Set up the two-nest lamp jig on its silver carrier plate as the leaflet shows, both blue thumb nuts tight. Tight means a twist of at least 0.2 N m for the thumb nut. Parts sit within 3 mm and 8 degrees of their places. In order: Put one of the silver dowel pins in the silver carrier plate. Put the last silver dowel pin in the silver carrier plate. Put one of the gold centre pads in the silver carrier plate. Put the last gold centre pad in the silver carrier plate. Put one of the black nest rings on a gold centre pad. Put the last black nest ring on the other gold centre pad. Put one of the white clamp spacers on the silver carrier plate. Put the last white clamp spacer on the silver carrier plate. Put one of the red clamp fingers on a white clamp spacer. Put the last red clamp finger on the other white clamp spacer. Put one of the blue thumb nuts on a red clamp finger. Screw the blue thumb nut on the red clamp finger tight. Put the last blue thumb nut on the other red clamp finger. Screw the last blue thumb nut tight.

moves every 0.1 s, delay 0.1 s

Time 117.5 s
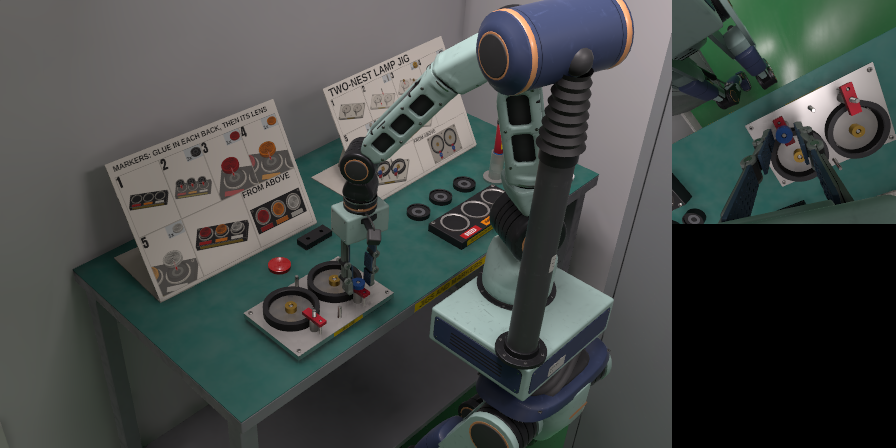C536 R514772574500600501428501431037e571637556

R500500501500442500500
R500500500500442500500
R500500500500442500500
R500500500500442500500
R500500500500442500500
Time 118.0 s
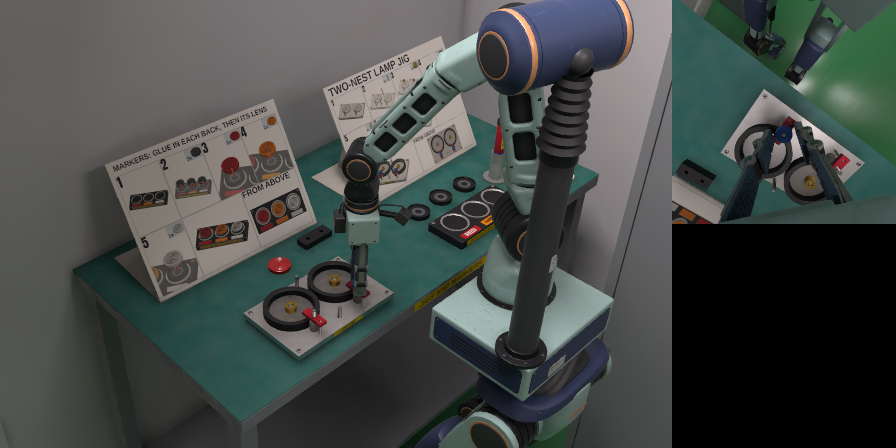C536 R514772574499600501529501404037e571637558

R500500500500441500500
R500500500500442500500
R500500500500442500500
R500500501500441500500e499499499
R500500501500442500500
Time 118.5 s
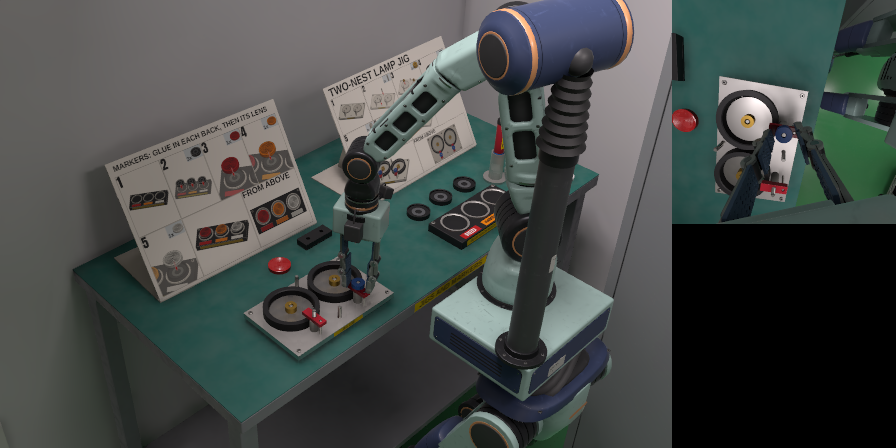C536 R514772574499600500599501484037e571637558

R500500499500442500500
R500500500500443500500
R499500500500442501500
R499500500500446501500
R500500500500465500500
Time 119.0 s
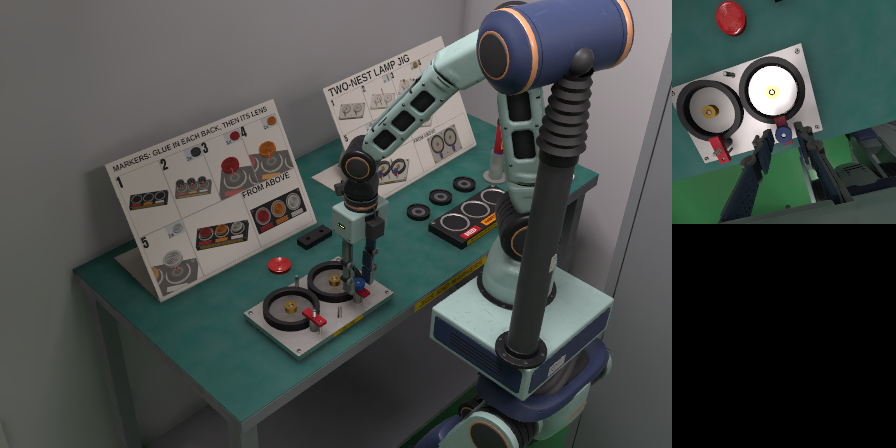C536 R514772574499600499559501580037e571637559

R500499500500484500500
R500500500500492500500e501500507
R501501500500493500500e502500512
R500501502500494500500e502500513
R500500500500493500500e502501512
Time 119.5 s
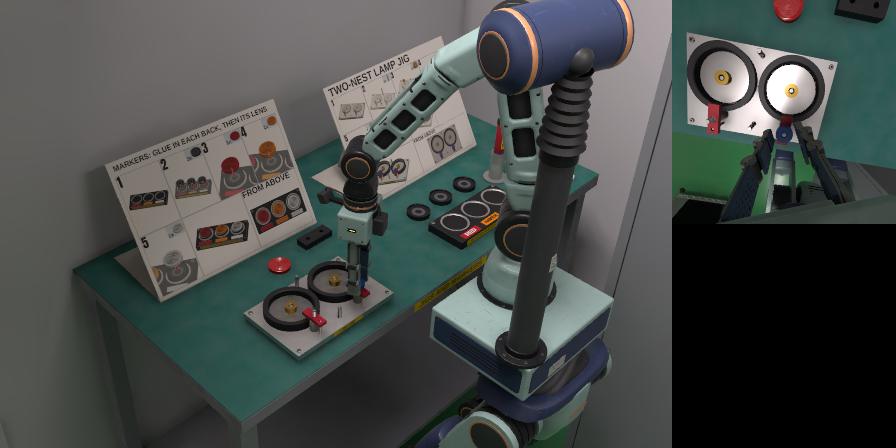C536 R514773574500600499533501594037e572637563

R500499500500493500500e503501512
R500500500500493500500e503501512
R500500500500493500500e502501512
R500500500500493500500e502501513
R500500500500494500500e502502513
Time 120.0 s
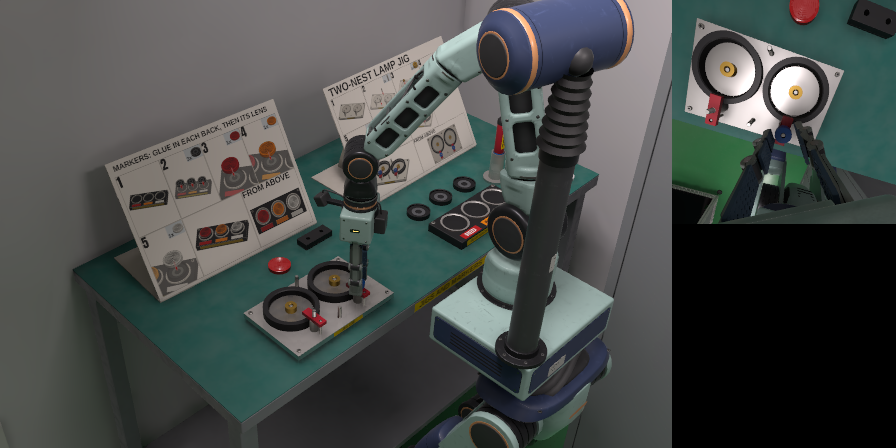C536 R514772574500600499520501598037e573637570

R500500500500494500500e502502513
R500500500500493500500
R500500500500493500500e502502512
R500500499500493500500e503503515
R500500501500493500477
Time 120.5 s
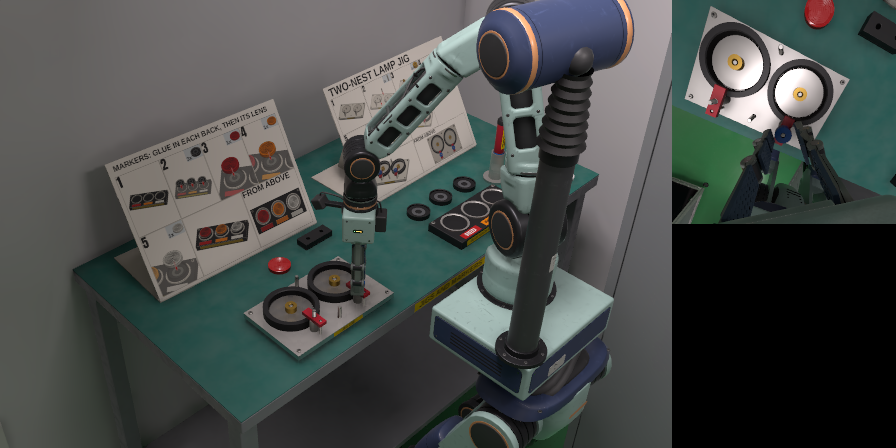C536 R514772574500600499508501600037e574638577

R500500500500495500500e501502510
Re501502507
hold
R500500501500500500500
hold
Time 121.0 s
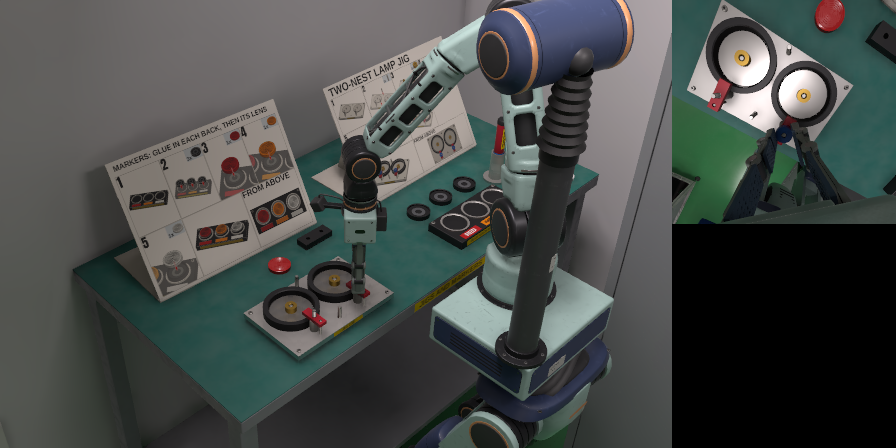C536 R514772574500600499502501600026e575639579

hold
R500500501500515500500e500500501
R500500501500539500500
R500500501500554500500
R500501501500559500500
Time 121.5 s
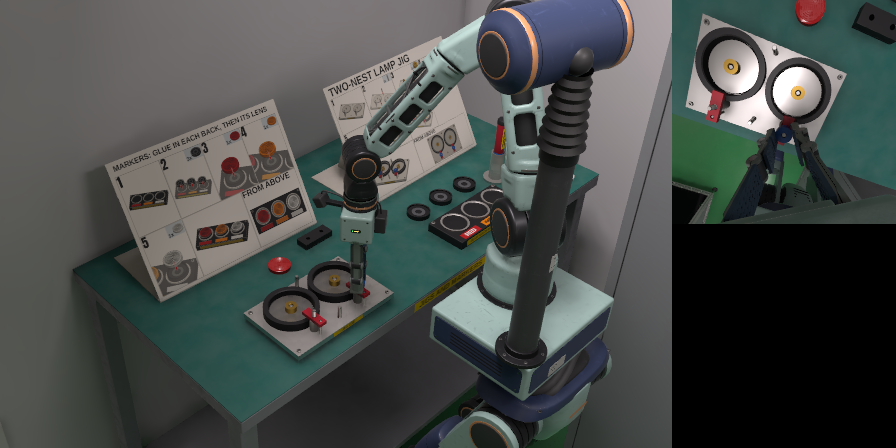C536 R514772574500600499538501592026e574638576

R500501501500559500500
R500500501500558500500
R500500501500558500500
R500500501501559500500
R500500501501558500500
